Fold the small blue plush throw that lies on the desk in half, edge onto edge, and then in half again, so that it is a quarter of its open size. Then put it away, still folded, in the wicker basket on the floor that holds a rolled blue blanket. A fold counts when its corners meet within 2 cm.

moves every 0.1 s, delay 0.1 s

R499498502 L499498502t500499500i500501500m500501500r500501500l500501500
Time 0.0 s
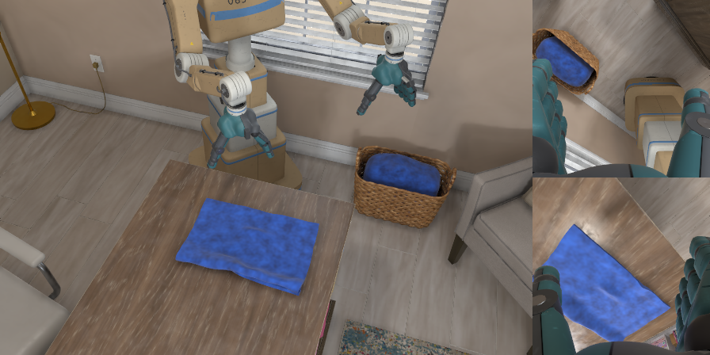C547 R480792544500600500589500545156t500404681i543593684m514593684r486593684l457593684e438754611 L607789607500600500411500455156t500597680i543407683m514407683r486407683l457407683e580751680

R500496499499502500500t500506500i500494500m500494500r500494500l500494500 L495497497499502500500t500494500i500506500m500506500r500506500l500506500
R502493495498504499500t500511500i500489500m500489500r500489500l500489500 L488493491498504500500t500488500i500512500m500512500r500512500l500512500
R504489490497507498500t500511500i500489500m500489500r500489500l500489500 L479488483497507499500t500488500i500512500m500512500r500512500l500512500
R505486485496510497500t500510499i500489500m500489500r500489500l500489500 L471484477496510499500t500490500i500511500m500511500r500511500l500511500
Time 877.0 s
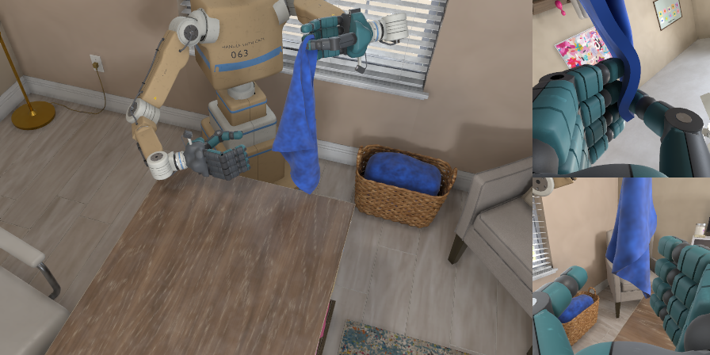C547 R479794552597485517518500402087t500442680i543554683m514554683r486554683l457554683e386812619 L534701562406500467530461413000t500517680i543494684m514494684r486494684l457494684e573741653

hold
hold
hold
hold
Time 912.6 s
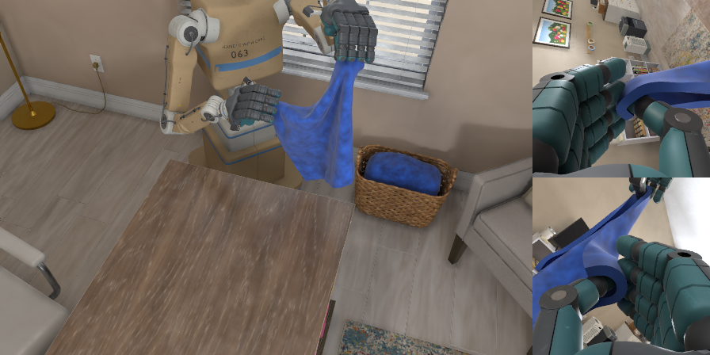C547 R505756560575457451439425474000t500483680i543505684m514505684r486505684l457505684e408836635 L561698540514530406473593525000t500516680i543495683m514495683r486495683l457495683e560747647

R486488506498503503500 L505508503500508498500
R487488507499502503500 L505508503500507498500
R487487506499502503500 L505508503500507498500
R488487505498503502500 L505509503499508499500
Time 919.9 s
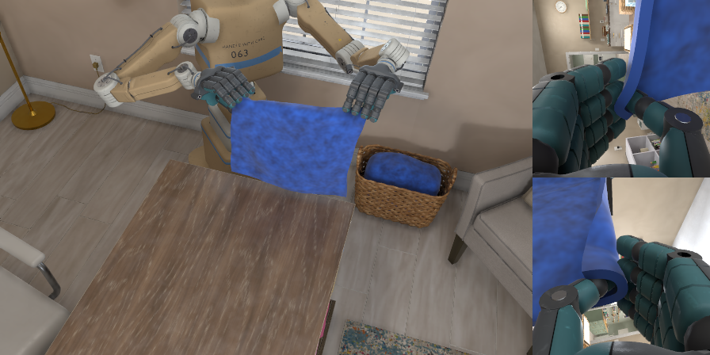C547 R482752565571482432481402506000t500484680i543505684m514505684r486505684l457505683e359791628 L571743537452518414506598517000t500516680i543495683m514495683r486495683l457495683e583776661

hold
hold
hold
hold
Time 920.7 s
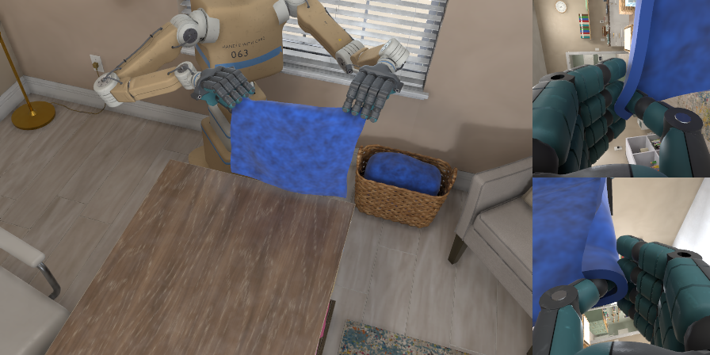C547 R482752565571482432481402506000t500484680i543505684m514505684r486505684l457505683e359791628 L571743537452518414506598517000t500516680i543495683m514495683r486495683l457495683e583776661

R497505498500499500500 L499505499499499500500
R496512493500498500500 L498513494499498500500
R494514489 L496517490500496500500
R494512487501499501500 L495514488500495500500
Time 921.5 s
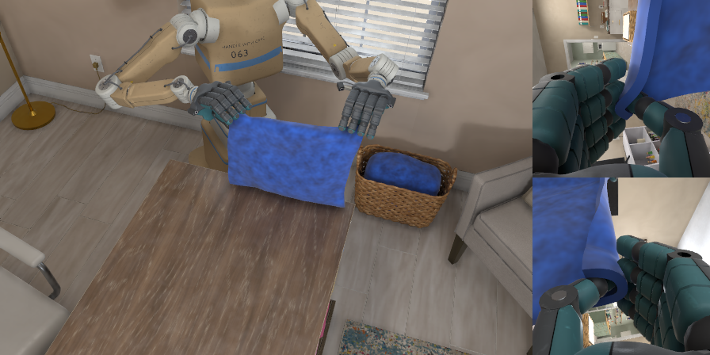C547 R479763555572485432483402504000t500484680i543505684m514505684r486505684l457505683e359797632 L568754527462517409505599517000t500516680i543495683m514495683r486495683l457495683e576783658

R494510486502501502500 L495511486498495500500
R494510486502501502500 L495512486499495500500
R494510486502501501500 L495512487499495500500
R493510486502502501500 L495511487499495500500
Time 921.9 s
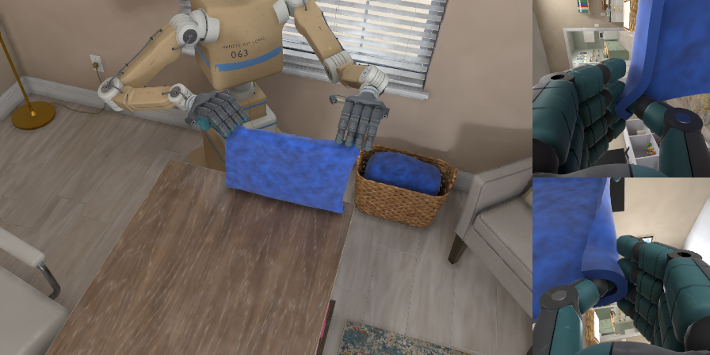C547 R477768547571488431485401501000t500484680i543505684m514505684r486505684l457505683e361800632 L566759520469515406504599515000t500516680i543495683m514495683r486495683l457495683e570785656

R493510487502502501500 L495512487499495499500
R494511487502502501500 L495511488499495499500
R494512487502502501500 L494512489499495500500
R494512488502502501500 L495512489499495500500
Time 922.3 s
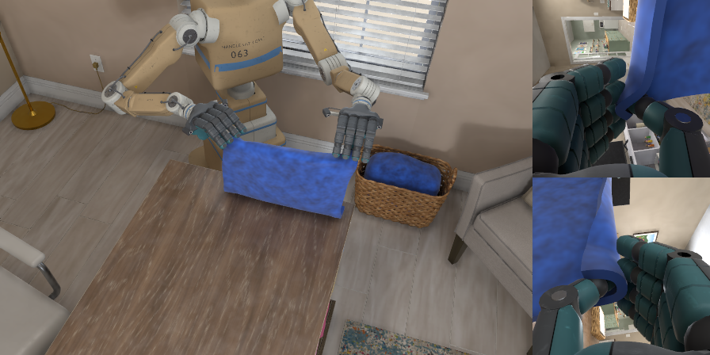C547 R474774540569491429486401499000t500484680i543505684m514505684r486505684l457505683e364804633 L563766513475514404503599514000t500516680i543495683m514495683r486495683l457495683e565785654

R494513488503501501500 L495514490499496500500
R495513488503501501500 L496514491499496500500
R496513490502502501500 L496515492499496500500
R496514491502502501500 L496515493499496499500
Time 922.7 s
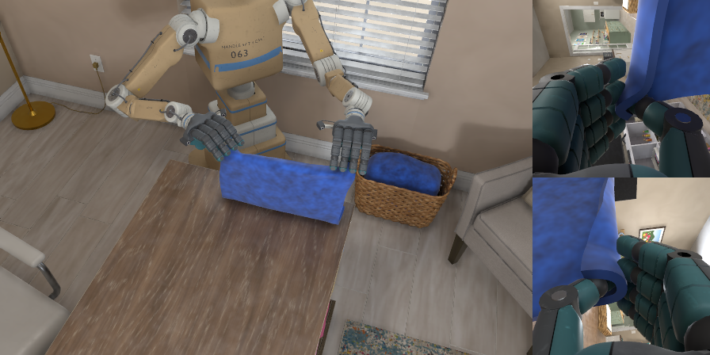C547 R472781534568494427487401495000t500484680i543505684m514505684r486505684l457505683e366809633 L562773508481513403502599513000t500516680i543495683m514495683r486495683l457495683e560785652

R496516492503502501500 L496516495499497499500
R496516492503501501500 L497517496499497500500
R497517493503501501500 L498518497499497500500
R497517494503501501500 L497518498499497500500
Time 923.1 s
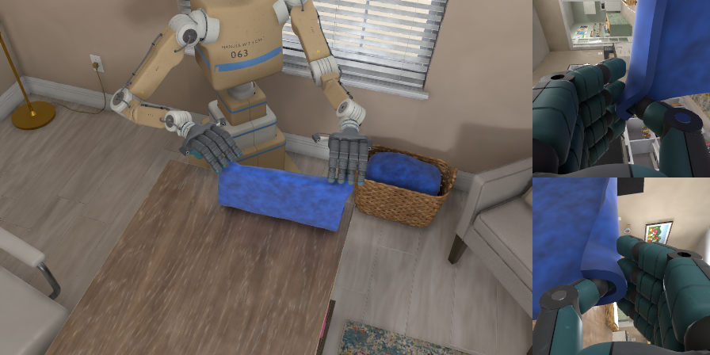C547 R471789529567498425487401492000t500484680i543505684m514505684r486505684l457505683e370813634 L560781504485512402502599512000t500516680i543495683m514495683r486495683l457495683e556786651

R497517496503501502500 L498518500499497500500
R498517497503501502500 L498519502500498500500
R499518498503501502500 L499519504
R499518500503501501500 L500518506500499500500
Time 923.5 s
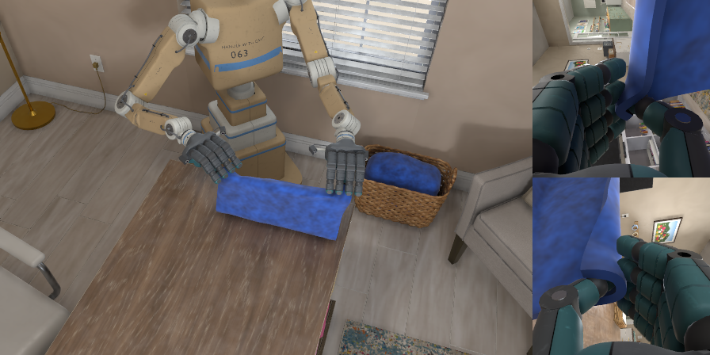C547 R470798527566503425490401487000t500484680i543505684m514505684r486505684l457505683e373817636 L560791502488511401502599511000t500516680i543495683m514495683r486495683l457495683e554786650

R500517502503501501500 L500518508501499500500
R501516503503501502500 L500518510502500500500
R501515505503501502500 L501516511502500499500
R501515506503501502500 L502516513503501499500
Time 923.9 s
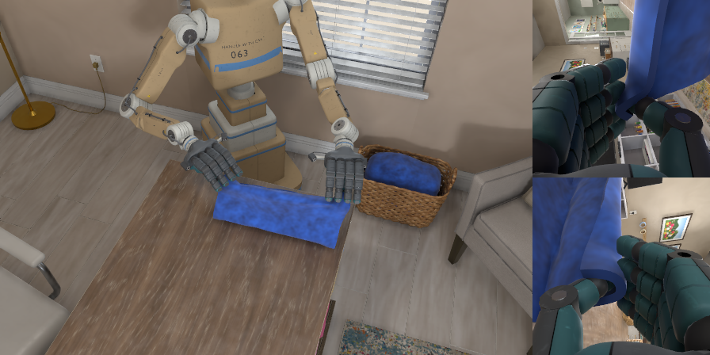C547 R471806527565507424491402483000t500484680i543505684m514505684r486505684l457505683e375822638 L561800503488514402502599513000t500516680i543495683m514495683r486495683l457495683e554789651

R502514508504501502500 L502516514503502500500
R502513509504500501500 L503515515503502500500
R503512511503500501500 L504514517504502500500
R503511512503500502500 L504513518505503499500
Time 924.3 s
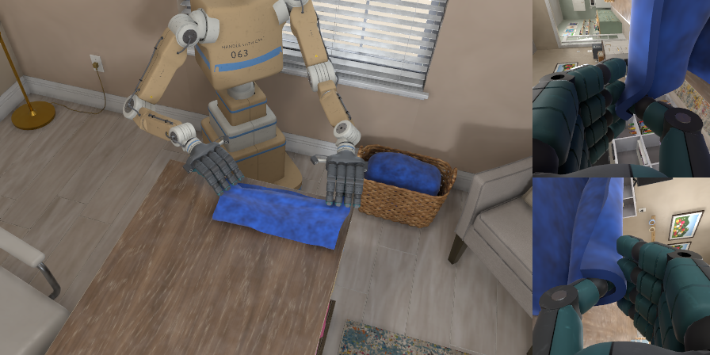C547 R472814530564512424493403478000t500484680i543505684m514505684r486505684l457505683e377825642 L562808508486519403503598519000t500516680i543495683m514495683r486495683l457495683e556795654

R504509512503500502500 L503512517504504499500
R503508510503500501500 L502510514503503500500
R501505506502500501500 L501505510502502500500
R500500503
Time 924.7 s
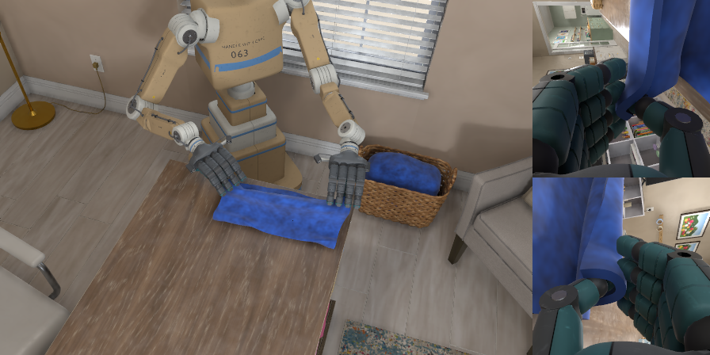C547 R473818534563516424494403474000t500484680i543505683m514505684r486505684l457505683e378828644 L564814512482524405505597523000t500516680i543495683m514495683r486495683l457495683e558799657

hold
hold
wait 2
R501497501 L499496504
hold
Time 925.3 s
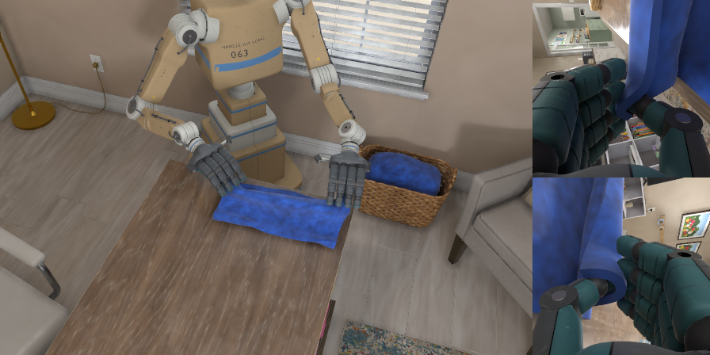C547 R473818534564517425495403474000t500484680i543505683m514505684r486505684l457505683e378828644 L564814512481524405505597524000t500516680i543495683m514495683r486495683l457495683e558799657

hold
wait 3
R500498502 L500498504
R501500505502500501500 L501501507502501500500
R502502508503500503500 L502504511503502499500
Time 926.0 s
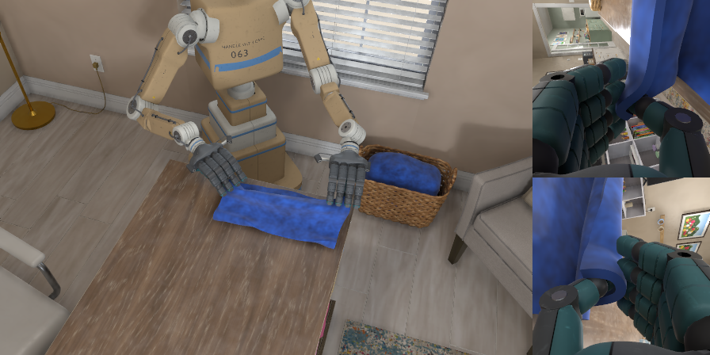C547 R473818534564517425495404474000t500484680i543505683m514505684r486505684l457505683e379828644 L564814512481524405505597524000t500516680i543495683m514495683r486495683l457495683e558799658

R503503509503500503500 L503505512503503499500
R502504509504500503500 L502506512504503499500
R502504509504500503500 L502506512504503499500
R502503509503500503500 L502507512503503499500
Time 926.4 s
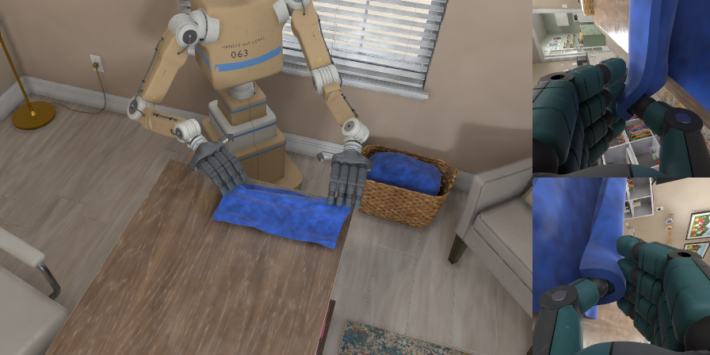C547 R474820537563524426499405469000t500484680i543505683m514505683r486505683l457505683e379829645 L565818516478530407508595529000t500516680i543495683m514495683r486495683l457495683e560801659

R503503509503500503500 L503506511503502499500
R503503509504500503500 L503505511504502499500
R502503508504500503500 L503506511504503499500
R502503508503500503500 L503506510503503500500
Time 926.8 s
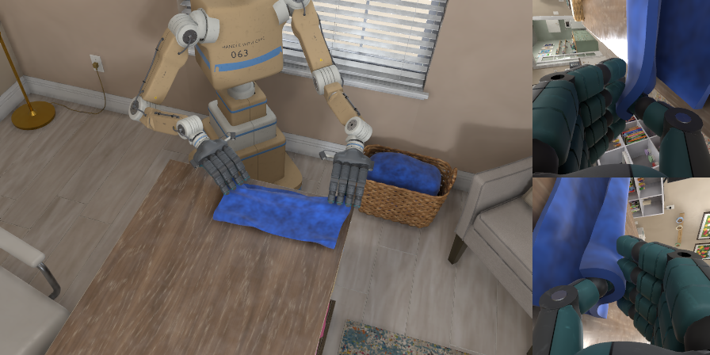C547 R475823540561530427503407464000t500484680i543505683m514505683r486505683l457505683e381830645 L566821520475535410510593534000t500516680i543495683m514495683r486495683l457495683e562803661

R501501506502500502500 L501503507502502500500
R500499503
hold
hold
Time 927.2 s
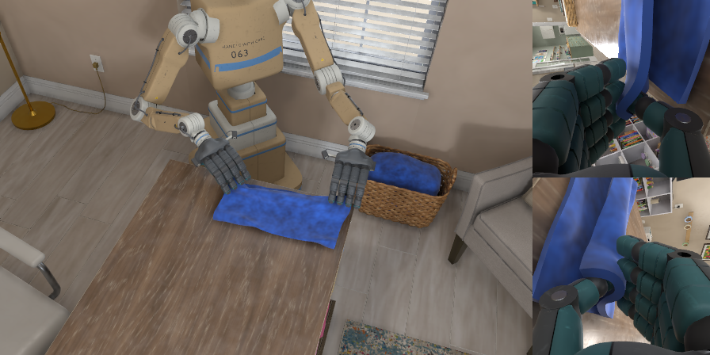C547 R476824542561533428505408461000t500484680i543505683m514505683r486505683l457505683e381830645 L567823522473538411511593536000t500516680i543495683m514495683r486495683l457495683e563803661

hold
R500498503500497501500 L500498504
R499498504500494502500 L500499505501500500500
R497498505501492503500 L499500506
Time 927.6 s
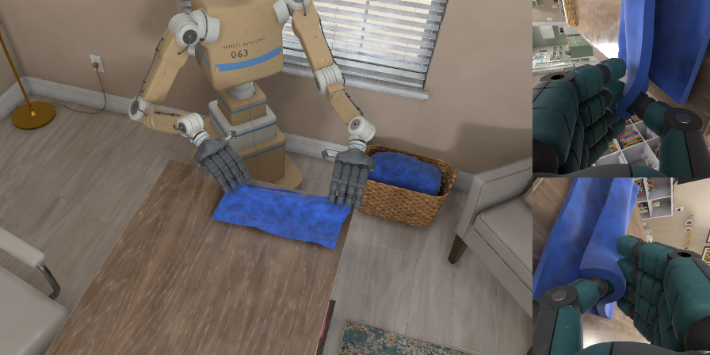C547 R476824543563534431508408462000t500484680i543505683m514505683r486505683l457505683e379828644 L567824522473538412511592537000t500516680i543495683m514495683r486495683l457495683e563803661

R497498505501492502500 L499500505501501499500
R498498505501492502500 L499500505501501499500
R498498505501493502500 L500499505501501500500
R498498505500493502500 L500500506502501500500
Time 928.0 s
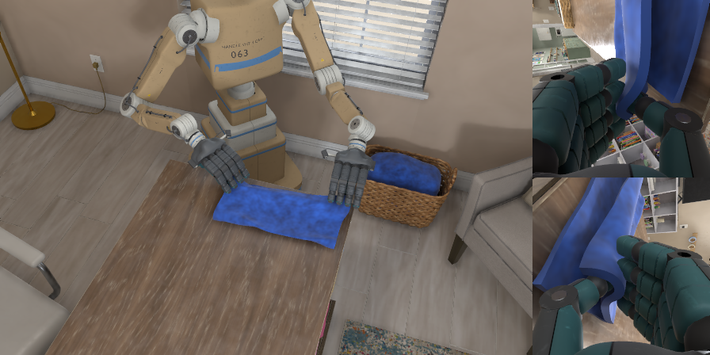C547 R475824544570537439515409461000t500484680i543505683m514505683r486505683l457505683e373822641 L567825523472540413512592538000t500516680i543495683m514495683r486495683l457495683e563804662

R497498505500492502500 L500500505
R497498505501492502500 L499499505501500499500
R497498505501493503500 L499500505501501499500
R498497505501493503500 L499500505
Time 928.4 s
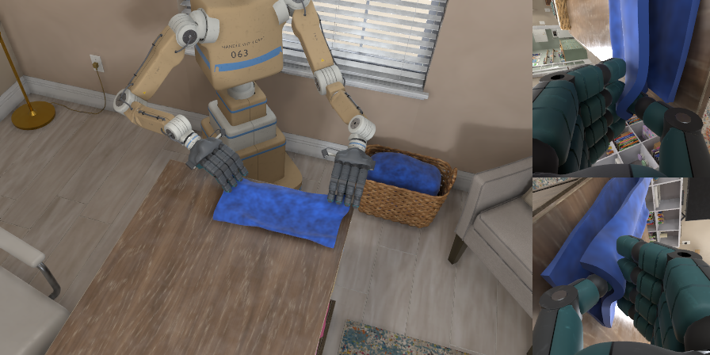C547 R474825546575540447522410463000t500484680i543505683m514505683r486505683l457505683e368816639 L566826525472542414514591540000t500516680i543495683m514495683r486495683l457495683e564804662

R498498505501492502500 L500500505501500500500
R498498505501492502500 L500500505502500500500
R497498505500493502500 L499500505501501499500
R498498504500496501500
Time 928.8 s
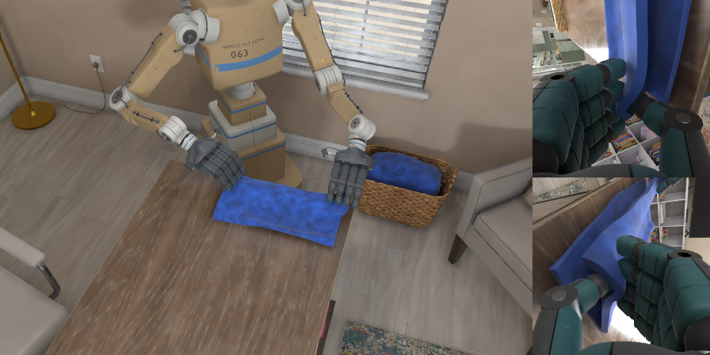C547 R473824548579543456529411465000t500484680i543505683m514505683r486505683l457505683e366812637 L566827526471544415514590541000t500516680i543495683m514495683r486495683l457495683e564805663

hold
hold
R498501501500499502500 L501499502501500500500
R497503499500497503500 L500501501
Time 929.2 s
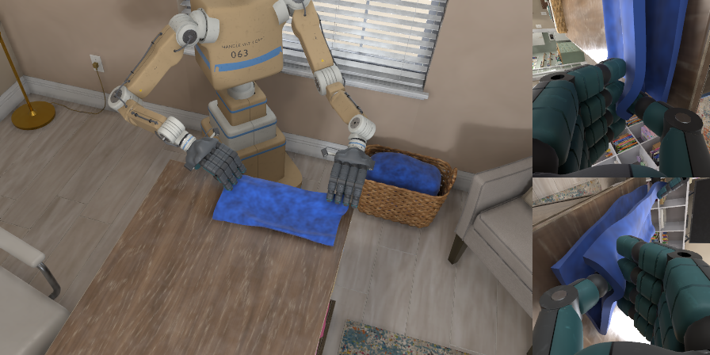C547 R473825548580543458530411465000t500484680i543505683m514505683r486505683l457505683e366811636 L566827526471544415515590542000t500516680i543495683m514495683r486495683l457495683e564805663

R497504498500497504500 L500502501501500499500
R497504499500498504500 L500501501501500499500
R496504499500498504500 L500500501501500499500
R496504499500497504500 L500501501502499499500
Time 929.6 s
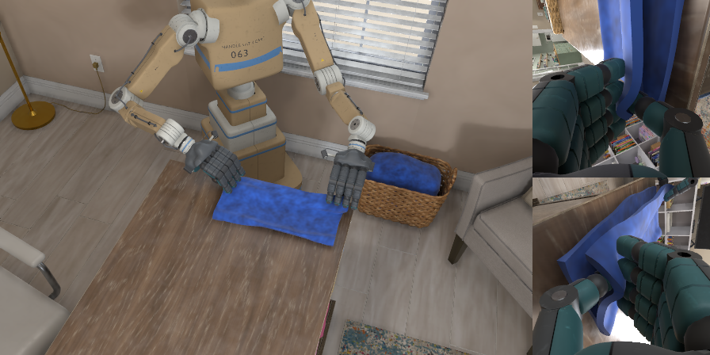C547 R472828546579547461536413467000t500484680i543505683m514505683r486505683l457505683e367811635 L566829525471546416515589543000t500516680i543495683m514495683r486495683l457495683e563803662

R496505499499497504500 L500502501
R496505499499497503500 L500501501501500499500
R496505499500497503500 L500501502
R496504499500498504500 L501501502501500500500
